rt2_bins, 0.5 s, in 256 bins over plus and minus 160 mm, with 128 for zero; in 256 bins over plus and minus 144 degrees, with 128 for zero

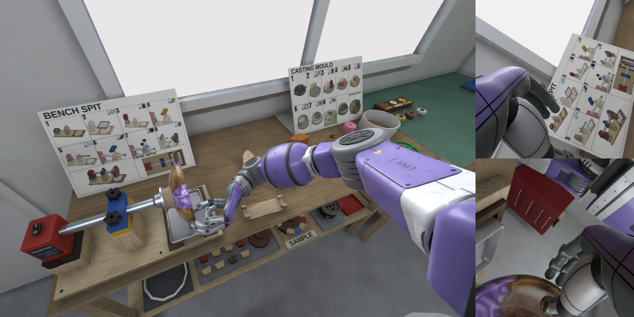R 378 -17 122, 16 99 3, -98 16 -14, 21, tips 15 29 124, 24 65 126, 6 65 125, -10 40 66. L 517 329 342, 41 8 -91, -70 66 -26, 53, tips 15 -13 124, 21 -81 126, 4 -81 125, -12 -81 122. Base. Head -22 45. Camera 104 -30 596, 65 -26 -71, -37 -93 0

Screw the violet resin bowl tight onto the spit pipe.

0 133 128 113 128 115 128 198 128 128 128 128 128 128 128 128 128 128 128 128 128 128 128 128 128 128 113 128 128 128 128 128 128 128 128 128 128 128 128 128 128 128 128 128
